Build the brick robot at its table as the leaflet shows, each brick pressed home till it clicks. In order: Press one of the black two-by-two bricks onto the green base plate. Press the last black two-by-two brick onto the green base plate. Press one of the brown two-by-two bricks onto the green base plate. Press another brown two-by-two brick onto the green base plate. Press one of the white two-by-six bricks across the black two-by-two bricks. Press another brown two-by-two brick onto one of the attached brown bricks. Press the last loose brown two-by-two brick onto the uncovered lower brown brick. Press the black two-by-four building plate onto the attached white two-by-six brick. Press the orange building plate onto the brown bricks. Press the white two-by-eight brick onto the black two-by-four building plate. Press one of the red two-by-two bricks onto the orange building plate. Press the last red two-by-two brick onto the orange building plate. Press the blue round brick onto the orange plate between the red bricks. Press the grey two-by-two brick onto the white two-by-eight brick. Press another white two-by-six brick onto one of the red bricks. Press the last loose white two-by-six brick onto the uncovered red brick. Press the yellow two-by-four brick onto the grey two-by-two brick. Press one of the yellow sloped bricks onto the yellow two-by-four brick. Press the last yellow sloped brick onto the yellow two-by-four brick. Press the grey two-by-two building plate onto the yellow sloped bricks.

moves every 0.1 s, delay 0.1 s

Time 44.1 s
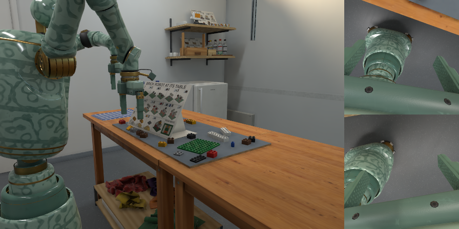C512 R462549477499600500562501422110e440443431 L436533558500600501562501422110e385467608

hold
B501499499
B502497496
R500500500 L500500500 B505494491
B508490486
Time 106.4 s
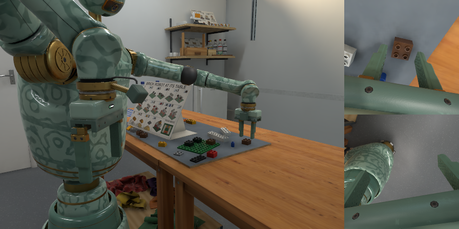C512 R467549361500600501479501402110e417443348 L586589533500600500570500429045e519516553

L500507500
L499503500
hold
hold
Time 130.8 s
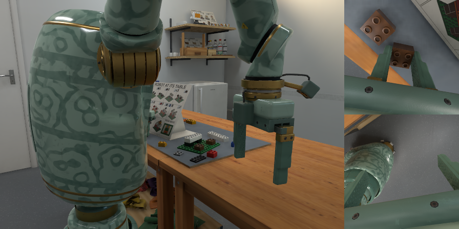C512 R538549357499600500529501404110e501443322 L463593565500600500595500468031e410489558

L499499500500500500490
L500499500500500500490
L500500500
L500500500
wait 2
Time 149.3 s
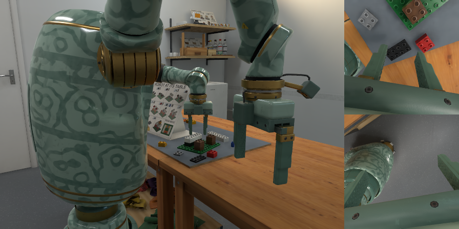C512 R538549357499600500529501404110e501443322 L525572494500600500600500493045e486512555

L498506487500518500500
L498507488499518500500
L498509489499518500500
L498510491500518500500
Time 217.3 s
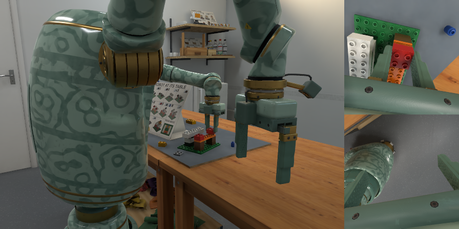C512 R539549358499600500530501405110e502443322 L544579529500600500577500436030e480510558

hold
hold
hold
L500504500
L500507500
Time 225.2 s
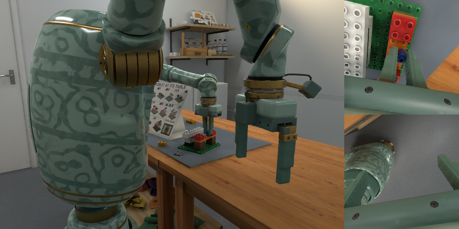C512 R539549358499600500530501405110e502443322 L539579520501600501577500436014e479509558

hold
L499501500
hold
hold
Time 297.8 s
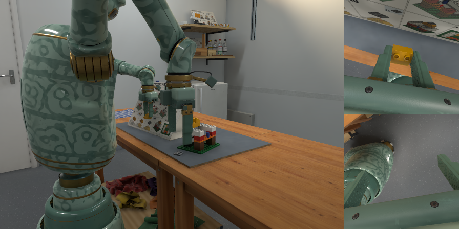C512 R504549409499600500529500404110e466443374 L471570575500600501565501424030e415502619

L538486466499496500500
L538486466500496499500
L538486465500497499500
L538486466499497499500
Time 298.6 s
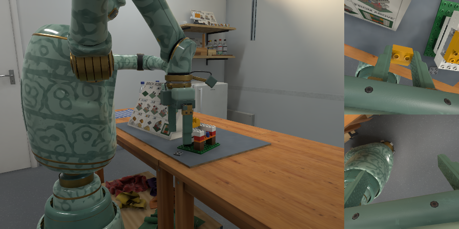C512 R504549409499600500529500404110e466443374 L503558545499600501573501431030e459499602

L536490467499497499500
L532495472500498499500
L525501478500498499500
L515509487
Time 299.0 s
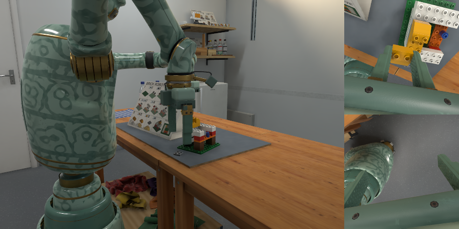C512 R504549409499600500529501404110e466443374 L518554531499600500575501434030e473497588

L507514495
L502510500
hold
L499500500
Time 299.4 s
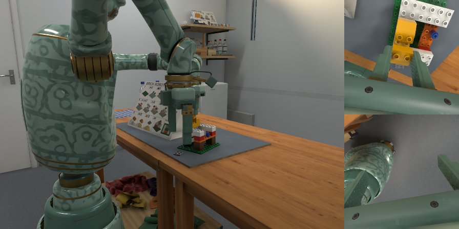C512 R504549409499600500529501404110e466443374 L522558527500600500576500435030e477499583

L499500500
hold
L500500500500499500500
L500501500
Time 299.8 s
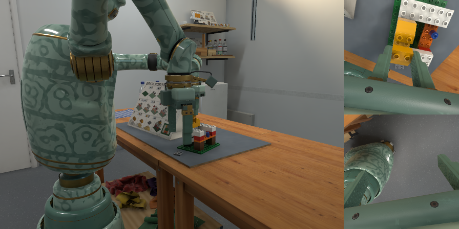C512 R504549409499600500529501404110e466443374 L522559527500600500576500435030e477499584

L500506500
L499511500
L500512500
L500511501
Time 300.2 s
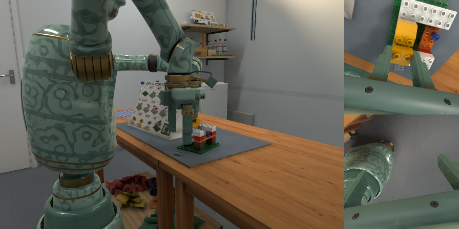C512 R504549409499600500529501404110e466443374 L522562527500600500577500436030e477501583

L500508501
L500505501
L500503500
L500502500
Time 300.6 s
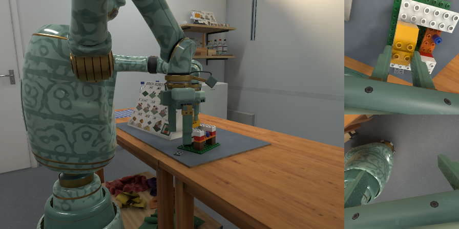C512 R504549409499600501529501404110e466443374 L522565528500600500577500436030e477503583

L500502500
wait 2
L500505500
L500508500
L500511500
L500513500
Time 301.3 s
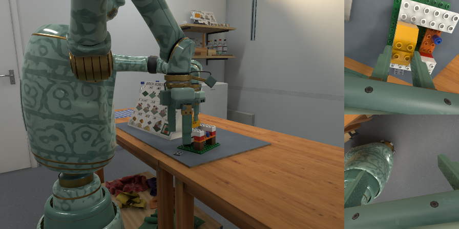C512 R504549409499600501529501404110e466443374 L522565528501600501577500436030e477503583

hold
hold
hold
L500505500
L500501500499500501515
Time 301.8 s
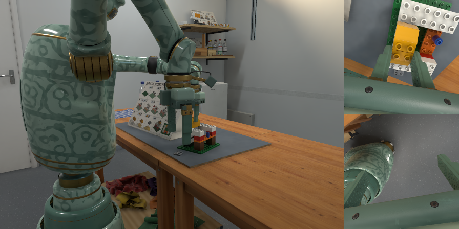C512 R504549409499600501529501404110e466443374 L522566528501600501577500436030e477504583

L500500500
hold
hold
L499497500
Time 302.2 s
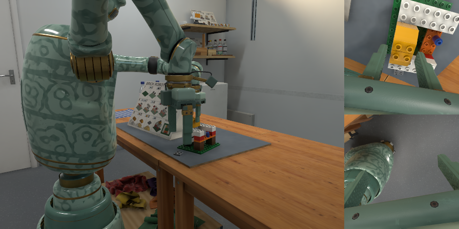C512 R504549409499600500529501404110e466443374 L523566528500600500577500436045e477504583

L499488500
L498479498
L492477487500499500500e503491496
L485481474500498500500e506495490
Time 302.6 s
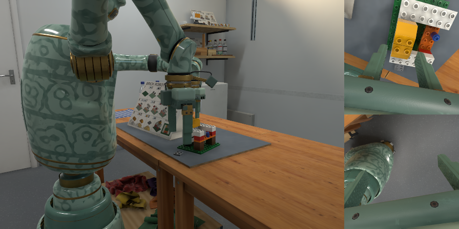C512 R504549409499600500529501404110e466443374 L522560527500600500577500436045e477501583

L479490464500497500500e509499485
L476500459500497500500e512505480
L476514460500497500500e512514478
L479525465500496500500e510521478
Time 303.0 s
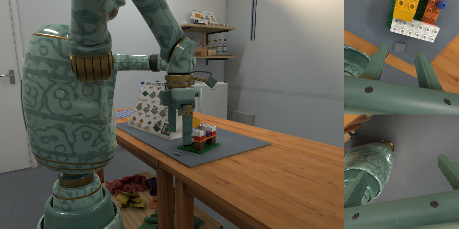C512 R504550409499600500529501404110e466443374 L513558511500600500580500439045e480500577

L485535474500496500500e506526482
L490540482500497500500e502529487
L494538490499498500500
L496533495499498500500
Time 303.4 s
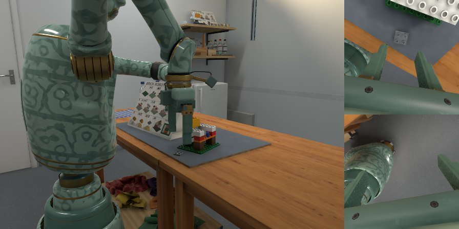C512 R504549409499600500529501404110e466443374 L507573501500600501582500443045e483511569

L498526499
L499519499500499500500
L499511500
L500503500
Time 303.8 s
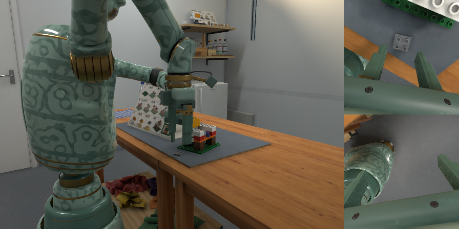C512 R504549409499600500529501404110e466443374 L506583500500600500584500445045e482518568

hold
hold
L500510500
L500520501
L500524501
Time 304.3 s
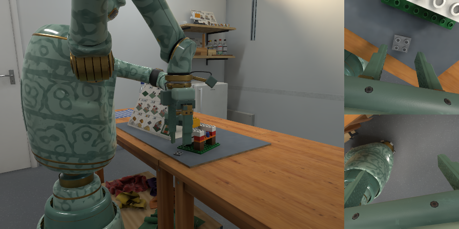C512 R504549409499600500529501404110e466443374 L507585500500600500584500445045e482519567

L500521500
L499515500
L499508500
L500503500
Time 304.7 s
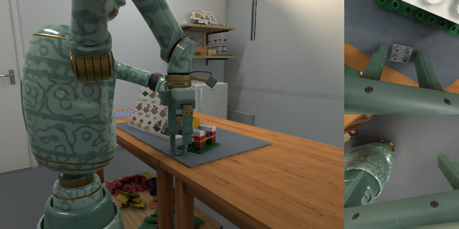C512 R504549409499600500529501404110e466443374 L507594501500600500584500445045e481524566

L500501500
hold
L499499500500499500485
hold
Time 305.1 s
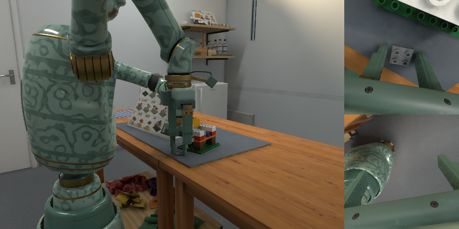C512 R504549409499600500529501404110e466443374 L507595501500600500584500445045e480525566

hold
L500500500
L500500500500500500490
L500500500500501500490
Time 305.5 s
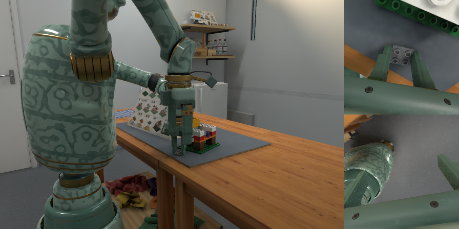C512 R504549409499600500529501404110e466443374 L507595501500600500584500446031e480525566

L500500500500500499490
hold
L499500500500500500500
hold
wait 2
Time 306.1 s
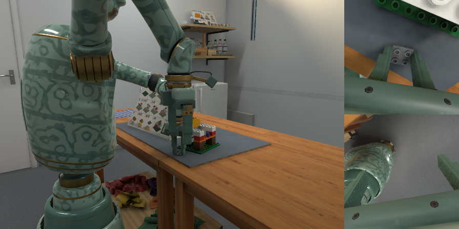C512 R504549409499600500529501404110e466443374 L507595501500600500584500446031e480525566

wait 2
L500489500
L500476500
L500465501500501500500e503482505
L500458501500502500500
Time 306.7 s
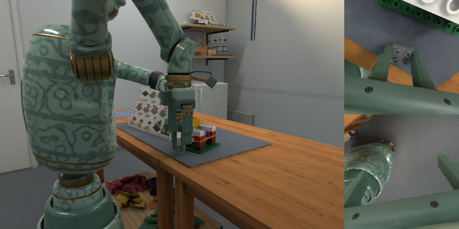C512 R504549409499600500529501404110e466443374 L507588501501600500584500445031e481522567

L501453503500503501500
L503451507500503501500
L507451513500503501500
L511454519501503500500
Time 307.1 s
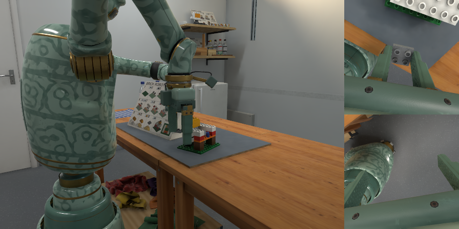C512 R504550409499600501529501404110e466443374 L508568503500600500582500442031e483510570

L516463528501503500500
L520473535500503501500e491482519
L524483540500502501500
L524492541500502500500
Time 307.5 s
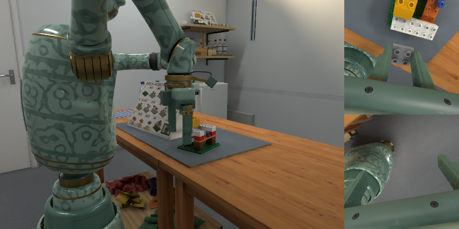C512 R504550409499600501529501404110e466443374 L515554515499600500579500439031e480499577

L521500535501502499500
L516505527501502499500
L509512516
L503515507
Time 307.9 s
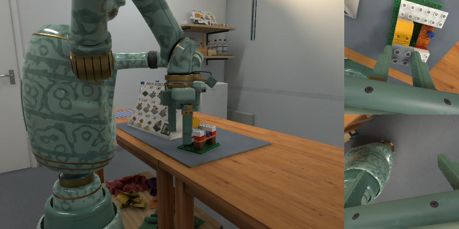C512 R504549409499600501529501404110e466443374 L524555529500600500577500436031e477497583

L500510502500500500500
L500503500
hold
hold
L500504500
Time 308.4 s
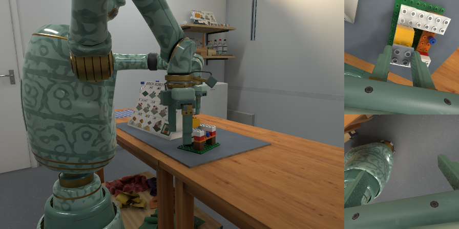C512 R504549409499600500529501404110e466443374 L524558530500600500577501436031e476499584

L500509500
L499509500
L499506500
L500503500
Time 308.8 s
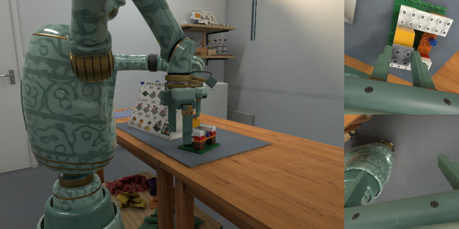C512 R504549409499600500529501404110e466443374 L524561530499600500577501436031e476501583

L500502500
hold
L500501500
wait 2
L500504500
L500507500
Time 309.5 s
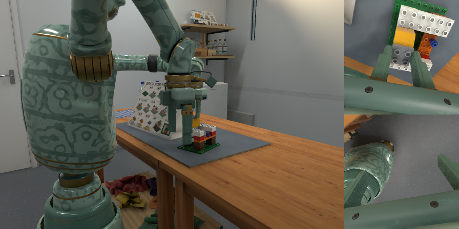C512 R504549409499600500529501404110e466443374 L524562530499600500577501436031e476501583

L500510500
L500512500
hold
hold
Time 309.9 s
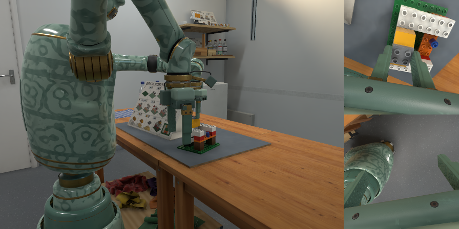C512 R504549409499600501529501404110e466443374 L524563530500600500577500436031e476502583

hold
L499505500
L499501500500501500515
L499500500
L500499499500500500500
hold
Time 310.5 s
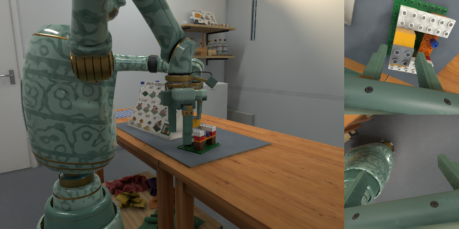C512 R504550409499600500529501404110e466443374 L524563530500600500576501436046e477502583

L500498500
L499493500
L499488500
L500490501
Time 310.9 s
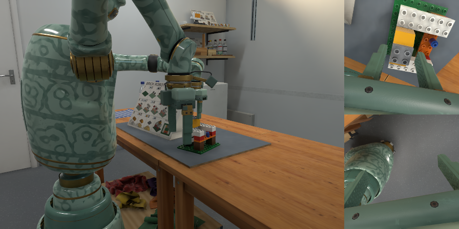C512 R504549409499600500529501404110e466443374 L524562530499600500577501436046e477501583

L500496501
hold
L499500500500500499465
hold
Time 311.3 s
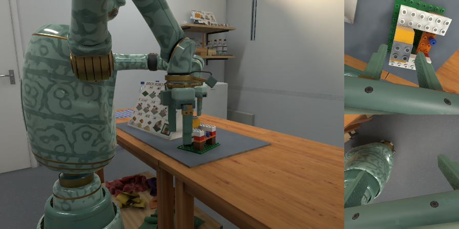C512 R504549409499600500529501404110e466443374 L524560530500600500577501436046e476499584

hold
hold
hold
L500501500
L500503500
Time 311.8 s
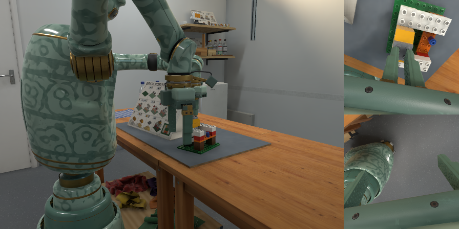C512 R504549409499600500529501404110e466443374 L524560530500600500577500436011e476499584

L500505500
L499506500
L499507500
L499509500
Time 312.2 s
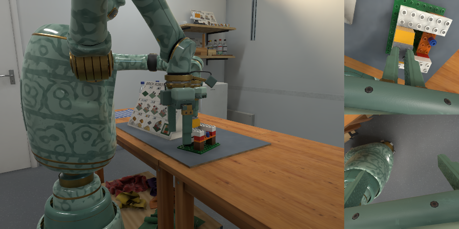C512 R504549409499600500529501404110e466443374 L524561530501600500577500436011e476500584

L499510500
hold
L499510500499500501500
hold
hold
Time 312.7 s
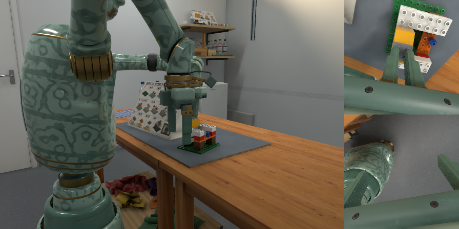C512 R504549409499600501529501404110e466443374 L524561530500600500577500436011e476500584

L499504500
L499497500e500502500
L499487500500500500500
L499476500500500499540
L496467497500500500540
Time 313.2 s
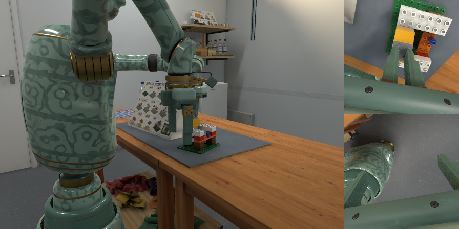C512 R504550409499600500529501404110e466443374 L524559530500600500577500436011e476500584

L491462495500500500540
L484462490500500500513
L478464486
L477472485
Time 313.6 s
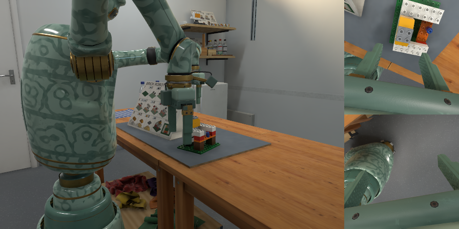C512 R504549409499600500529501404110e466443374 L521544528501600500577500436060e475491584

L478480486
L481486488
L485490491
L492494495
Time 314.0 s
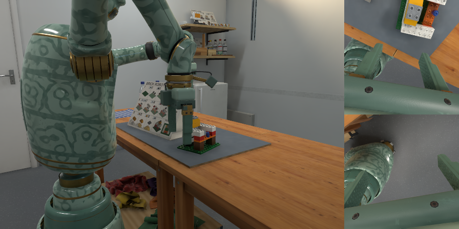C512 R504549409499600500529501404110e466443374 L512534522501600500577500436060e475485584

hold
hold
hold
hold
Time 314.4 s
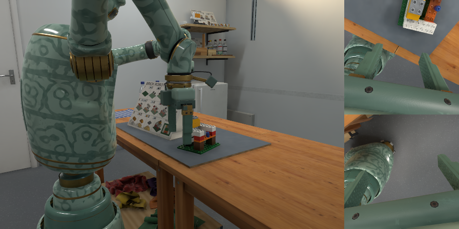C512 R504549409499600500529501404110e466443374 L510533521500600500577500436060e475484584

L499500500
hold
hold
hold
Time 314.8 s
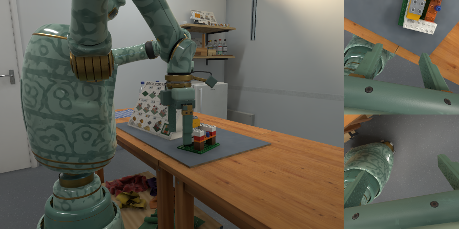C512 R504549409499600500529501404110e466443374 L510533521500600500577500436060e475484584

hold
hold
hold
hold
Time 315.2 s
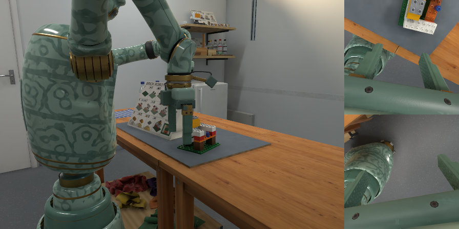C512 R504549409499600500529501404110e466443374 L510533521500600500577500436060e475484584

done
